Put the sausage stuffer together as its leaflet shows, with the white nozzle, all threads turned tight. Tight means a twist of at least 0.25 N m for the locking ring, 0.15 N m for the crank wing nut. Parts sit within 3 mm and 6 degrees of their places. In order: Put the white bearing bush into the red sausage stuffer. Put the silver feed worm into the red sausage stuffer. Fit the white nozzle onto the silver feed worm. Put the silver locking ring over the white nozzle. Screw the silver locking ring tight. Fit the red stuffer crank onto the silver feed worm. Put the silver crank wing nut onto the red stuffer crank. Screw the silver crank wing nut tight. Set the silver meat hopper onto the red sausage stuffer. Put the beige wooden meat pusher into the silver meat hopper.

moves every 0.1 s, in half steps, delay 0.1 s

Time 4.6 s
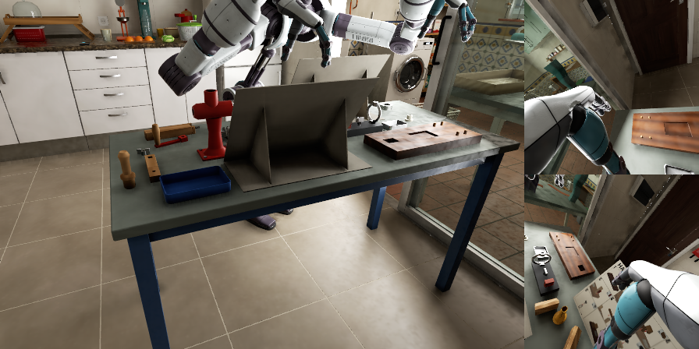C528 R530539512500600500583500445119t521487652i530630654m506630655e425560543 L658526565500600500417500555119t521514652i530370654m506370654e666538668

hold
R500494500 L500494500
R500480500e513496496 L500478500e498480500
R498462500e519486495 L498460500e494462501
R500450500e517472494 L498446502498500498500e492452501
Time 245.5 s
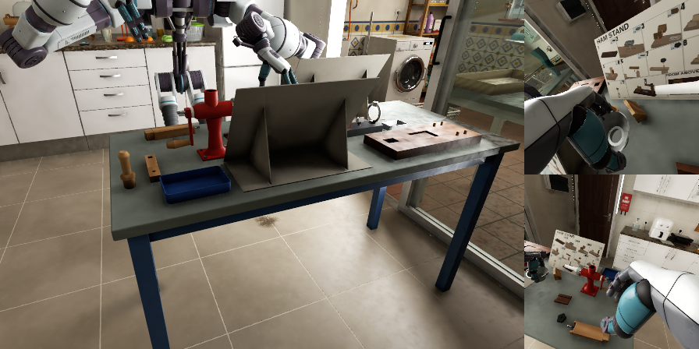C528 R397526535532594513540499408044t521526654i534591655m509591655e276542567 L510576544500600500411500546081t522492653i534390654m508392655e551548647

hold
hold
hold
L472470470501516503500
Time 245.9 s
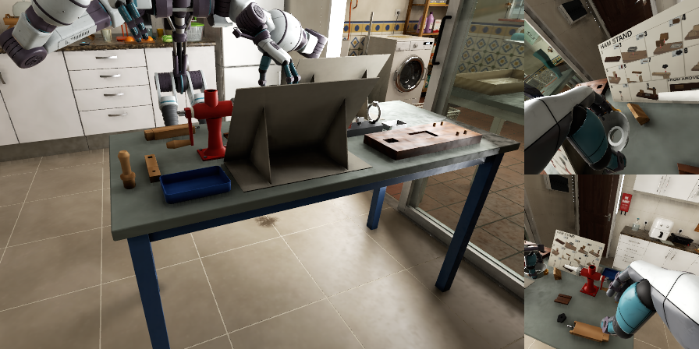C528 R397526535532594513540499408044t521526654i534591655m509591655e276542567 L510571544500600500411500546081t522492653i534390654m508392655e552544646

L444442439505532504500
L428432424505540504500e473466424
L424440424504540506500e471466427
L429438428504540508500e468466430
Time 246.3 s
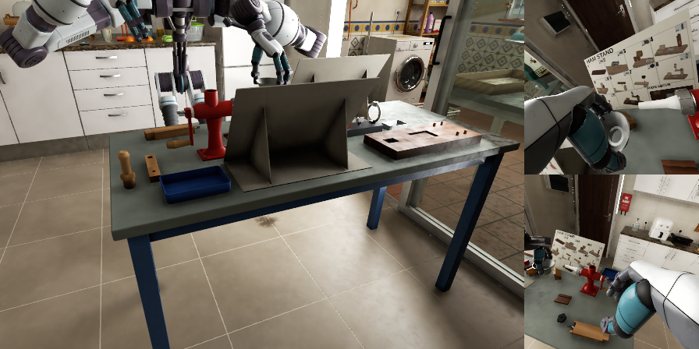C528 R397526535532594513540499408044t521526654i534591655m509591655e276542567 L501561534498600503421497562081t522492653i534390654m508392655e548540635

L435434430502540507500e466466432
L437432429502538507500e465464434
L436438426502538507500e461462434
L433440423503540505500
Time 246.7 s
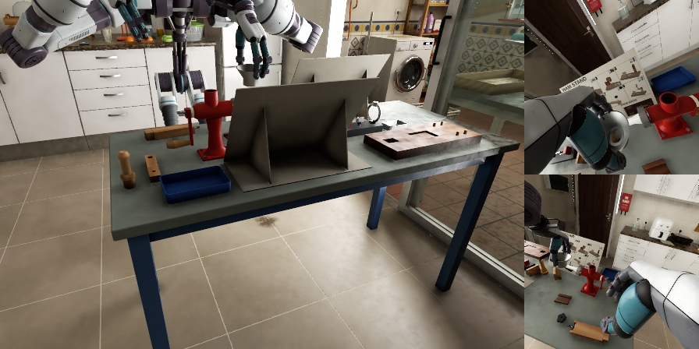C528 R397526535532594513540499408044t521526654i534591655m509591655e276542567 L486548518495600508443491582081t522492653i534390654m508392655e541532620

L430446424503540505500
L428462425502538507500
L428482425502534507500t499488500
L436518432503528505500
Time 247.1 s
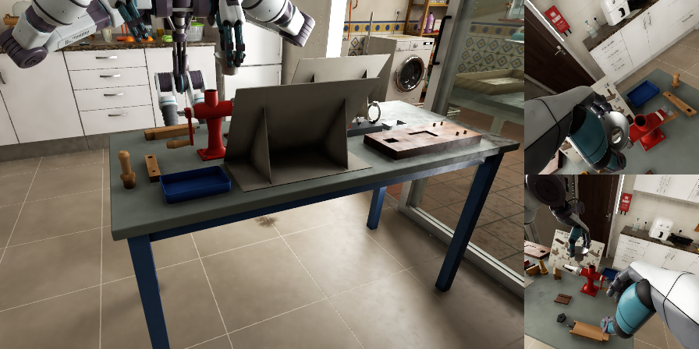C528 R397526535532594513540499408044t521526654i534591655m509591655e276542567 L471536502494599513469486594081t522492653i534390654m508392655e529525605

L449546443501522504500e458512469
L473542468499512504500
L493516489
hold
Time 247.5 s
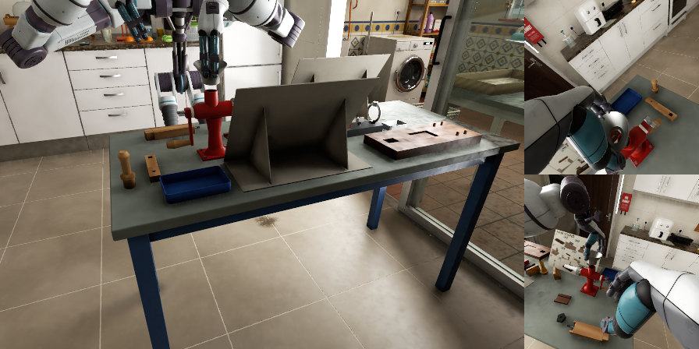C528 R397526535532594513540500408044t521526654i534591655m509591655e276542567 L460542490494598516486483598081t521492653i534390654m508392655e520525597

hold
L499516502497500501500
L498530499497500503500
L498528499
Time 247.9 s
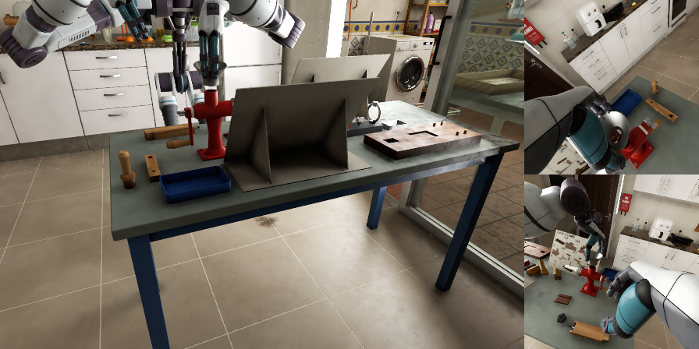C528 R397526535532594513540499408044t521526654i534591655m509591655e276542567 L460543491493599515486485598081t521492653i534390654m508392655e520526598

L502516501
L501508503
L499508502t501488500
L499506504
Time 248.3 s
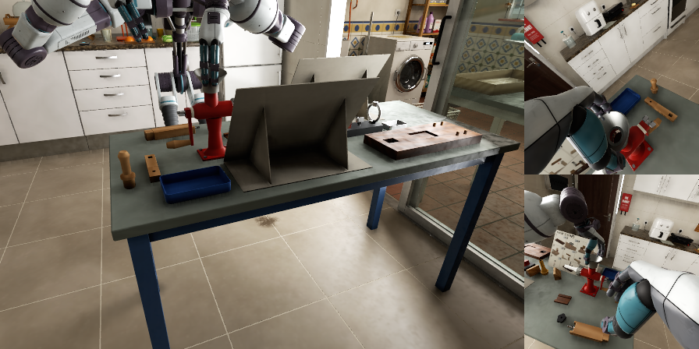C528 R397526535532594513540499408044t521526654i534591655m509591655e276542567 L460548491492599514486485598081t521492653i534390654m508392655e521529599

L499506504
L498504506
L497504509498500499500
L496504511491500495500
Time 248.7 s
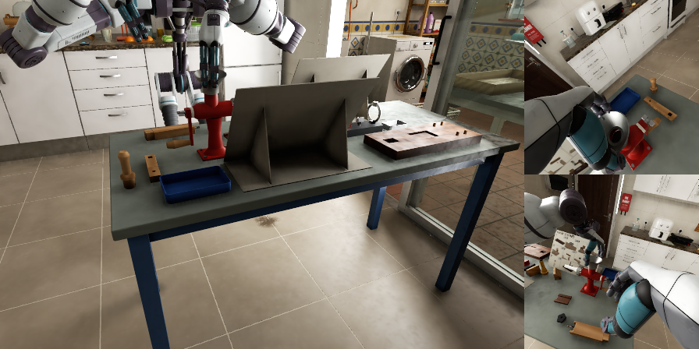C528 R397526535532594513540499408044t521526654i534591655m509591655e276542567 L459549491492599514486485598081t521492653i534390654m508392655e521530600

L496502511484500492500
L494502513480500491500
L496502511480500491500
L498502506
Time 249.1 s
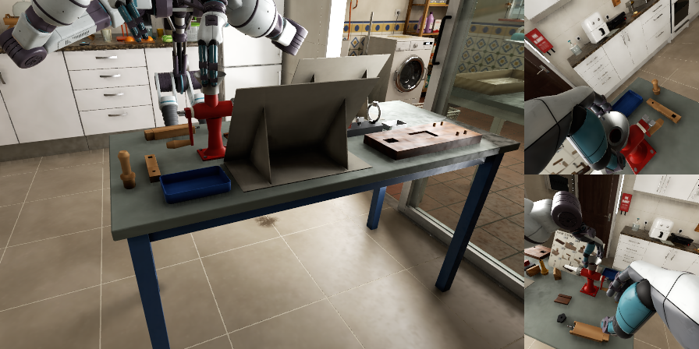C528 R397526535532594513540499408044t521526654i534591655m509591655e276542567 L459550494497600503485496599080t521492653i534390654m508392655e524533603

L499502502496500499500
L498502499500500500500
hold
hold
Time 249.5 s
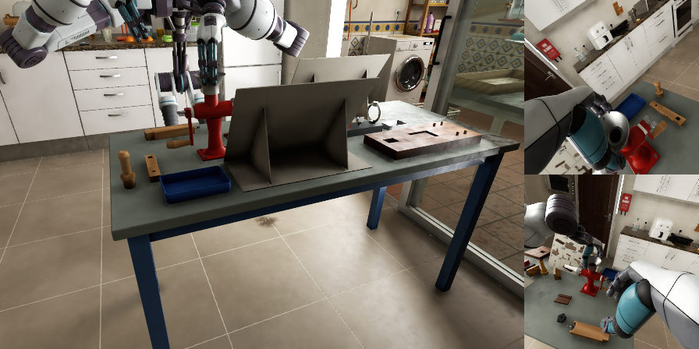C528 R397526535532594513540499408044t521526654i534591655m509591655e276542567 L458550494499600498485502599080t521492653i534390654m508392655e526535605

hold
L501504498
L501510496e503500503
L501512498e503500503
L500510500
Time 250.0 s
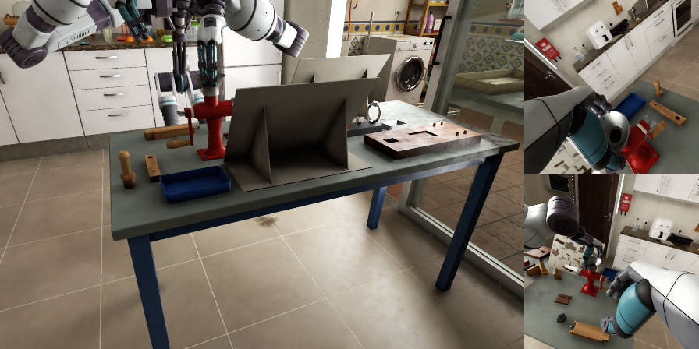C528 R397526535532594513540499408044t521526654i534591655m509591655e276542567 L458551494499600498485502599080t521492653i534390654m508392655e525535605

hold
hold
hold
Lt501489500i500508501m500508499
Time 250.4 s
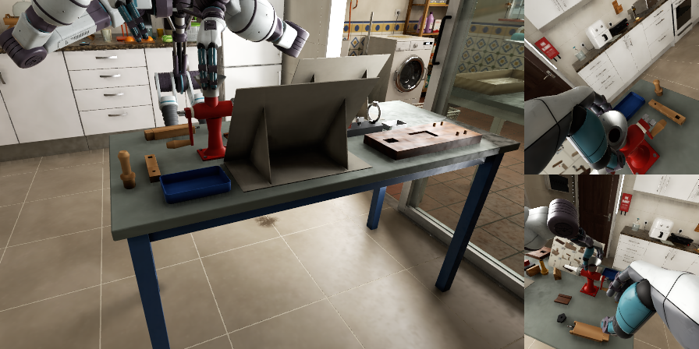C528 R397526535532594513540499408044t521526654i534591655m509591655e276542567 L458553494499600498485502599075t522488653i533391654m508394655e526535605

L500500500t501492500i500506500m500506499
Lt500497500i500502500m500502500
Lt500501500i500499500m500499500
Li499498500m500498500
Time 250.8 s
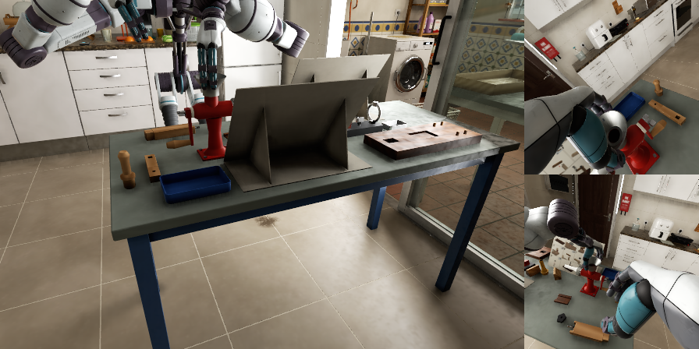C528 R397526535532594513540499408044t521526654i534591655m509591655e276542567 L458553494499600498485502599075t522489653i534392654m508395655e526535605

Lt500501500
Li500499500m500498500
Lt500503500i500497500m500497500
Lt500508500i500493500m500492500
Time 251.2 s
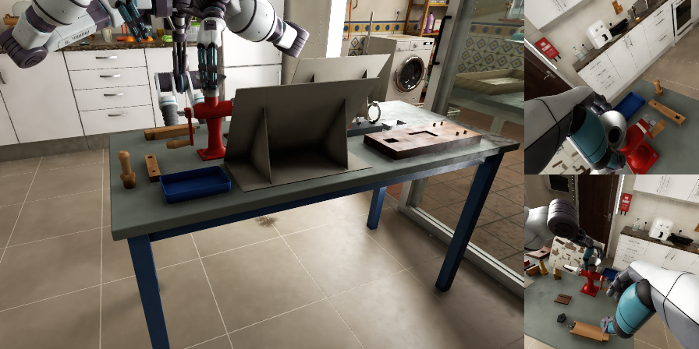C528 R397526535532594513540499408044t521526654i534591655m509591655e276542567 L458553494499600498485502599079t522490653i533389655m508392655e526535605

Lt500513500i500490500m500490500
Lt500515500i500490500m500489500
Lt500512500i500492501m501490500
Lt500506500i500495500
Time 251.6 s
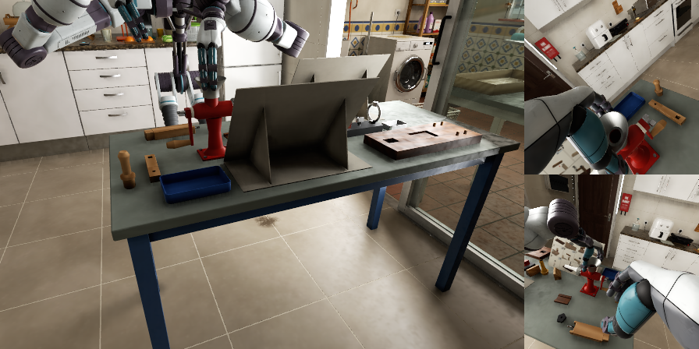C528 R397526535532594513540499408044t521526654i534591655m509591655e276542567 L458553494499600498485502599106t522505653i534378655m509380655e526535605

Li500499500
Li500501500
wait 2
L500496500
L500472500
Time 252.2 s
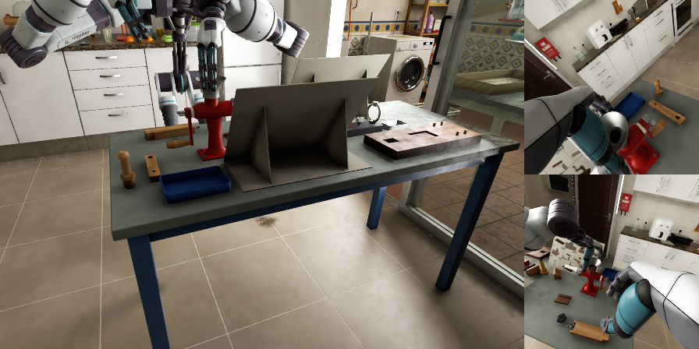C528 R397526535532594513540499408044t521526654i534591655m509591655e276542567 L458553494499600498485502599113t521509653i534376655m509376655e526535605

L501446503
L508430515499498502500
L516432533499498504500e525470513
L536450564497494508500
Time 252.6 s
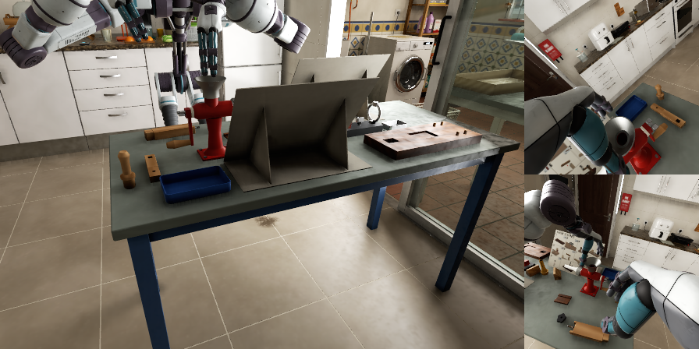C528 R397526535532594513540499408044t521526654i534591655m509591655e276542567 L459541496498600497485502599113t521509653i534376655m509376655e526531604

L553470594499492510500
L561486609500492513500
L560488611500492513500
L560490612500490513500e570512599
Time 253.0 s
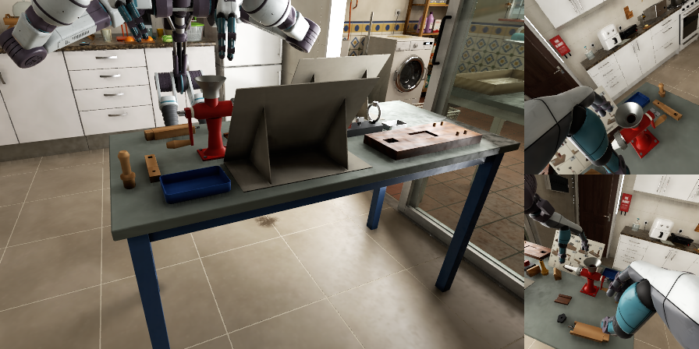C528 R397526535532594513540499408044t521526654i534591655m509591655e276542568 L470535516491599495479503598113t522509653i534376655m509376655e539532617

L560486613500490513500
L560484611500492513500
L560486611500492513500
L562488611500492513500
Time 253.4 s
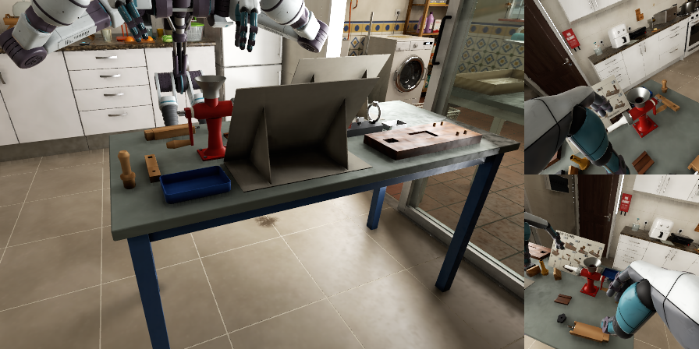C528 R397526535532594513540499408044t521526654i534591655m509591655e276542567 L482531539483598491472504596113t522509653i534376655m509376655e553534640

L563488614500492513500e551484639
L562486611500490513500e546474648
L560484606500492513500
L555486600500492513500
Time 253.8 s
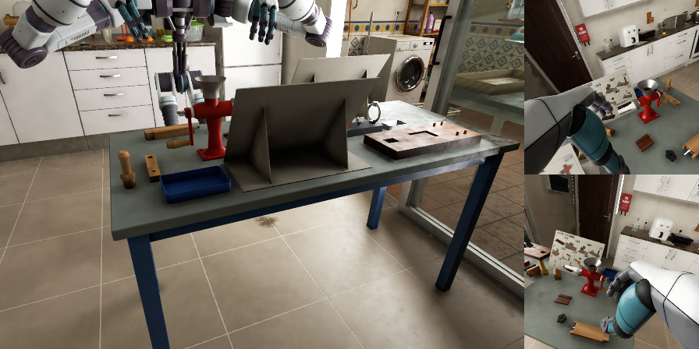C528 R397526535532594513540499408044t521526654i534591655m509591655e276542567 L495528563475596488465503594113t522509653i534376655m509376655e564532670

L551488595500492513500
L534492564
L513496525
hold
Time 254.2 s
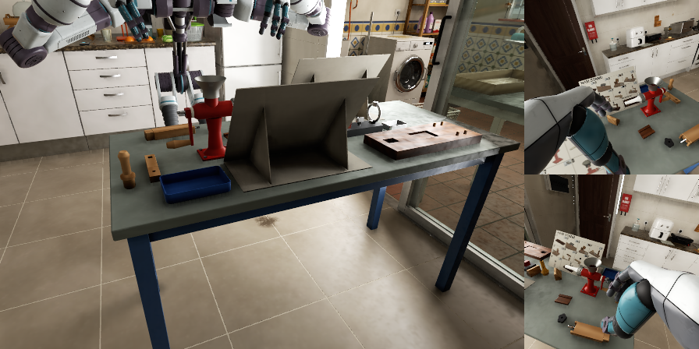C528 R397526536532594513540499408044t521526654i534591655m509591655e276542567 L503526580469594486461501592113t521509653i534376655m509376655e568523700

hold
hold
hold
L501498504
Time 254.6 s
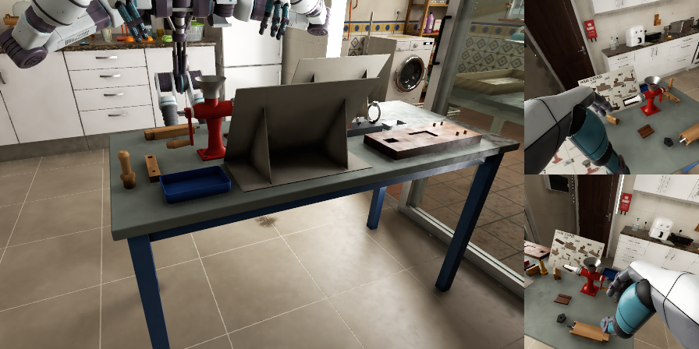C528 R397526535532594513540499408044t521526654i534591655m509591655e276542567 L503526579469594487461500592113t522509653i534376655m509376655e568523700

L503500503
hold
hold
L500500500
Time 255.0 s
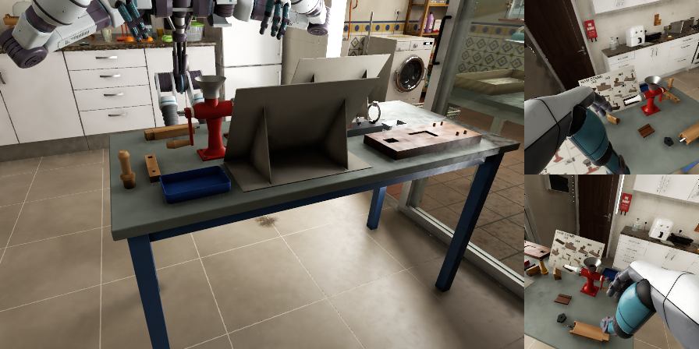C528 R397526535532594513540499408044t521526654i534591655m509591655e276542567 L503526580469594487461500592113t522509653i534376655m509376655e568522701

hold
R501508484499500502500t500498500i500502500m500502500
R501528439497500508500t500497500
R503544402496500511500i500502500m500502500
R505550390496500513500
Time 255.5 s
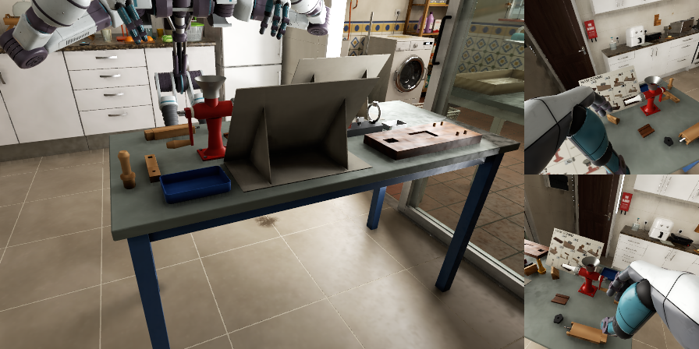C528 R397528530529595512540500408047t521524654i534592655m509592655e277543567 L503526580469594486461501592113t522509653i534376655m509376655e568522701

R507550391494500513500
R506546392492502512500
R504546394492502512500
R504548394492500512500
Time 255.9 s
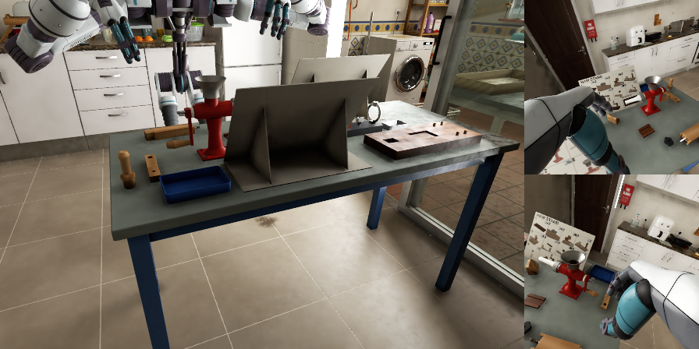C528 R398539506520597510540501408049t521523654i534593655m509593655e285546562 L503526580469594487461500592113t522509653i534376655m509376655e568523701

R506550392492500512500
R507550391491502514500
R507550391491502514500 L500500500
R511552396492500510500
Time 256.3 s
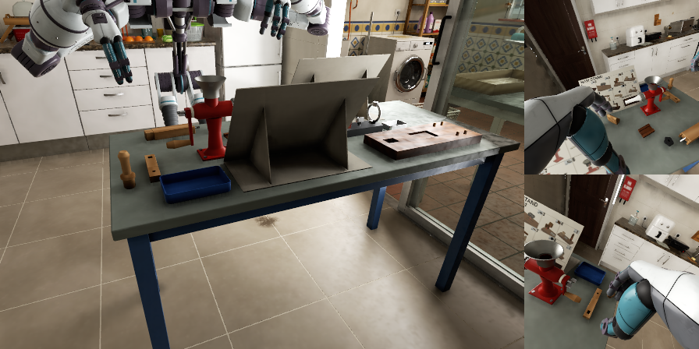C528 R398550483511599506540501408049t521523654i534593655m509593655e294548556 L503526580469594487461500592113t522509653i534376655m509376655e568523701

R516556402493500508500e548506476
R518558407493502508500e550504477
R521556410494502506500
R529556413494500504500
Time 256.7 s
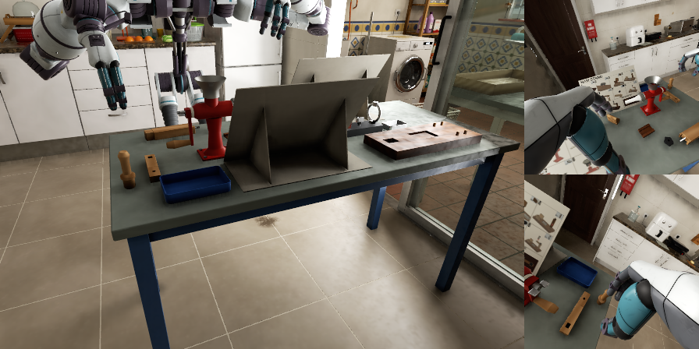C528 R401562461503600503540502408049t521523654i534593655m509593655e306549550 L503526580469594487461500592113t522509653i534376655m509376655e568523701

R531558413
R531556418495500503500
R525544432495500503500
R514522465
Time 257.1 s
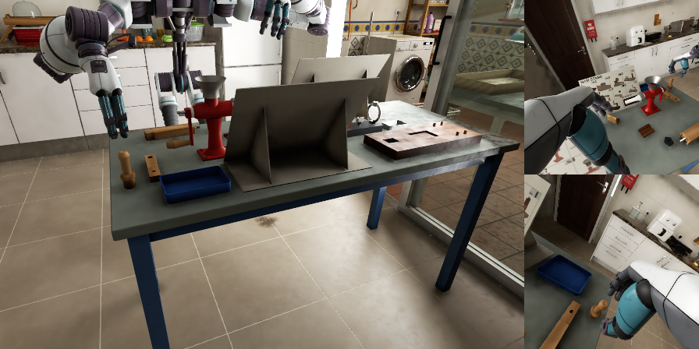C528 R407574443500600502540502408049t521523654i534593655m509593655e320551545 L503526580469594487461500592113t522509653i534376655m509376655e568522701

R503506491
hold
hold
hold
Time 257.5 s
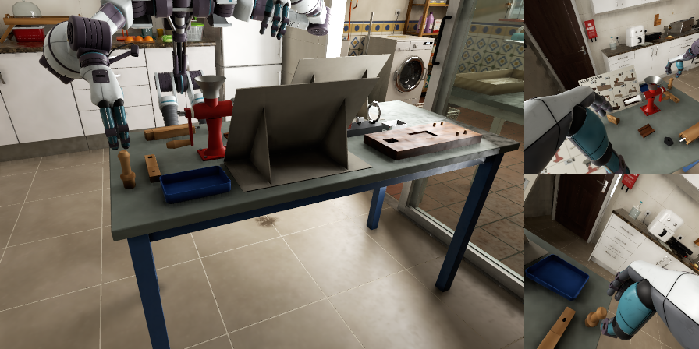C528 R409577438500600501540501408049t521523654i534593655m509593655e324551544 L503526580469594487461500592113t522509653i534376655m509376655e568522701

hold
R501502496
R499502496
hold
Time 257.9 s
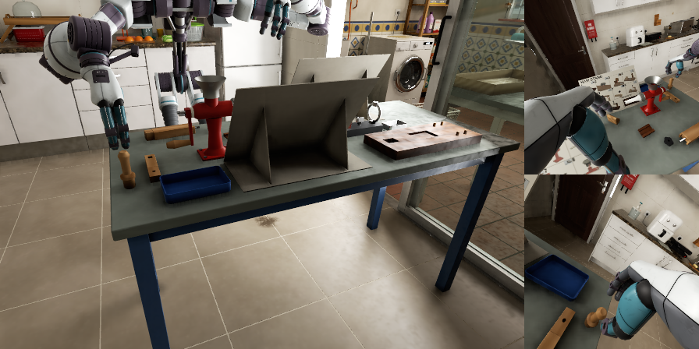C528 R409577438500600500540500408049t521523654i534593655m509593655e324551544 L503526580469594487461500592113t522509653i534376655m509376655e568522701

R501500498
hold
R500500500
R500510500
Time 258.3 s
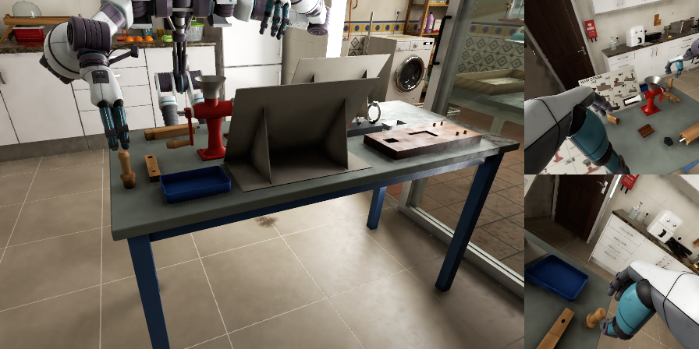C528 R409577437500600500540500408049t521523654i534593655m509593655e325551544 L503526580469594487461500592113t522509653i534376655m509376655e568522701

R502534501
R505552504
R504556501
R502546501
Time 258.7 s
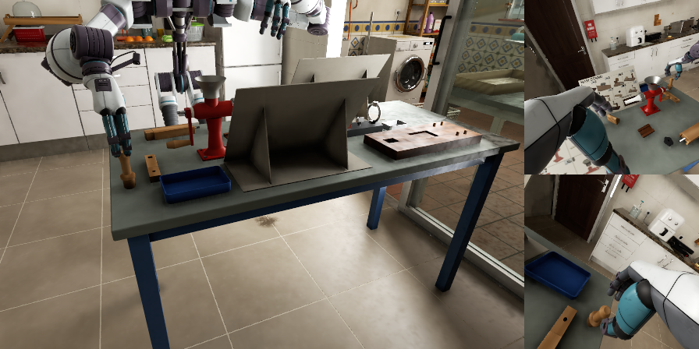C528 R409583438500600500540500408049t521523654i534593655m509593655e325553545 L503526580469594487461500592113t522509653i534376655m509376655e568522701

R502534501e498508506
R502522501e497504503
hold
R502504501
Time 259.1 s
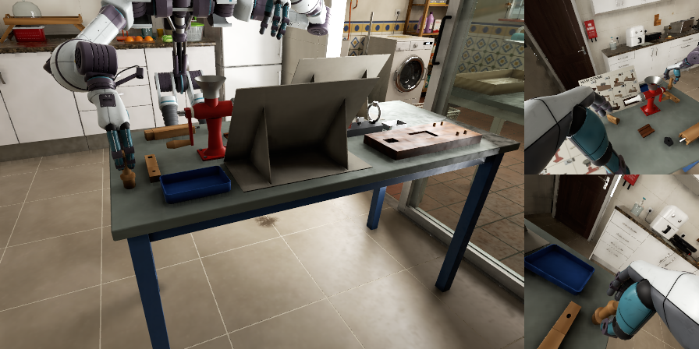C528 R410591438500600500540500408049t521523654i534593655m509593655e325556547 L503526580469594487461500592113t522509653i534376655m509376655e568522701

hold
hold
Rt500505500i500497500m500497500
Rt500506500i500495500m500495500
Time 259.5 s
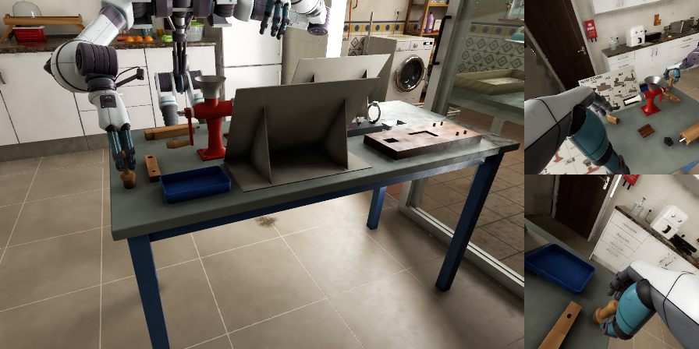C528 R410591438500600500540500408049t521523654i534593655m509593655e325556547 L503526580469594487461500592113t522509653i534376655m509376655e568522701

Rt500506500i500495500m500495500
Rt500505500i500495500m500495500
Rt500505500i500495500m500495500
Rt500504500i500495500m500495500
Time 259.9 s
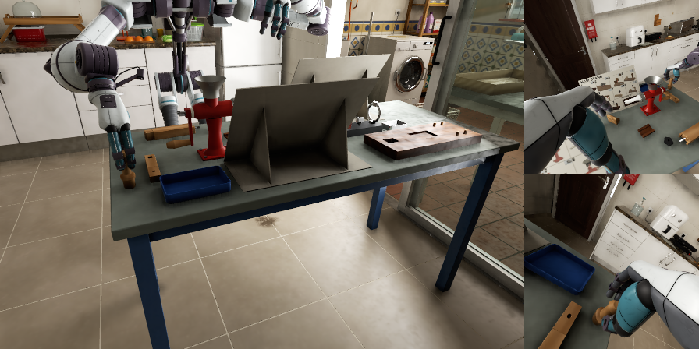C528 R410591438500600500540500408036t522530654i534587655m509587655e325556547 L503526580469594487461500592113t522509653i534376655m509376655e568523701

Rt500505500i500495500m500495500
Rt500505500i500495500m500495500
Rt500505500i500495500m500495500
Rt500505500i500495500m500495500
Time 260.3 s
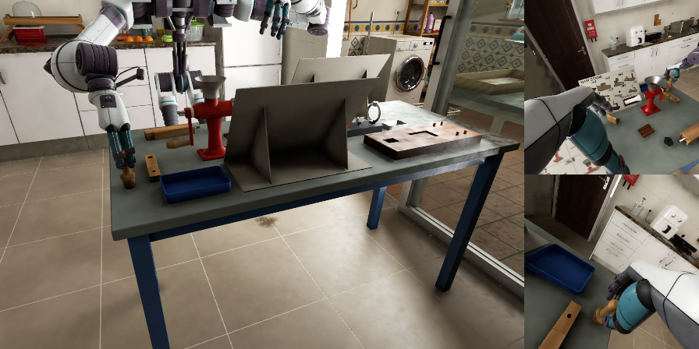C528 R410591438500600500540500408024t522536654i534580655m509581655e325556547 L503526580469594487461500592113t522509653i534376655m509376655e568523701

Rt500505500i500495500m500495500
Rt500505500i500495500m500495500
Rt499500500i500495500m500499500
Ri500494500
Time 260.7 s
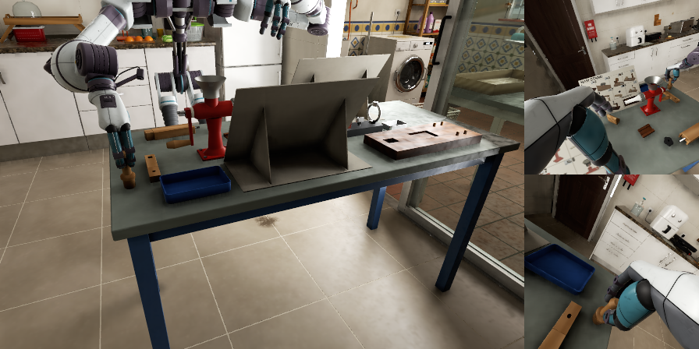C528 R410591438500600500540500408015t522540654i534574655m509576655e325556547 L503526580469594487461500592113t522509653i534376655m509376655e568523701

Ri500494500
Rt500507498i499498499m500496499
Rt502520494i498494497m499491496
Rt504528491i498491496m499488495
